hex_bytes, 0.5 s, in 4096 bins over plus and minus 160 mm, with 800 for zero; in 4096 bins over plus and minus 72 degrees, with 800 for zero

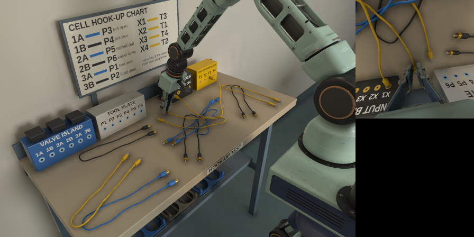R -76 588 972, -27 94 20, -62 0 -79, 13. Base. Camera 620, -2 55 83, 100 4 0

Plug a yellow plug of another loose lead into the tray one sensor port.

8D64D8364811802845FFA800800800
